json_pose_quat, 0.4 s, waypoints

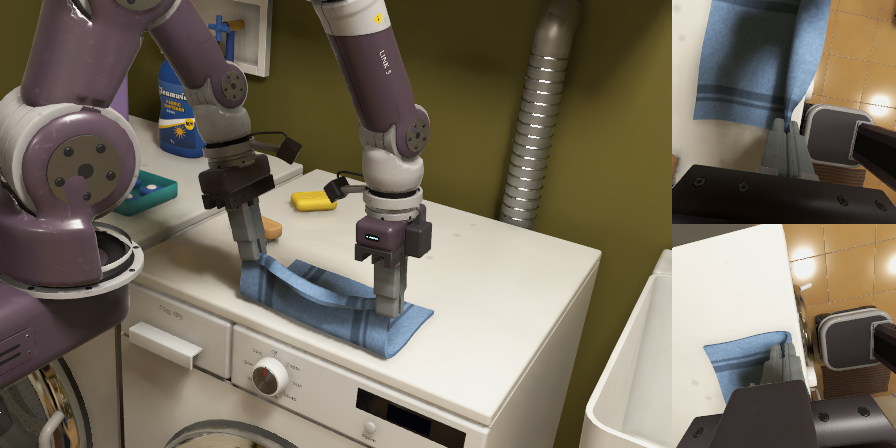R 402 -363 930, 2 -9 -100, -100 1 -2, 4. L 410 -146 933, 2 -29 -96, -100 2 -3, 4. Camera -364 -692 1400, 80 44 -41, 51 -86 9
{"right": {"position": [0.402, -0.363, 0.930], "rotation": [0.025, 0.702, -0.710, 0.040], "gripper": 0.004}, "left": {"position": [0.410, -0.146, 0.933], "rotation": [0.097, 0.692, -0.706, 0.114], "gripper": 0.004}}

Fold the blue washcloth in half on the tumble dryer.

{"right": {"position": [0.436, -0.362, 0.938], "rotation": [0.036, 0.703, -0.710, 0.033]}, "left": {"position": [0.443, -0.146, 0.942], "rotation": [0.105, 0.694, -0.705, 0.106]}}
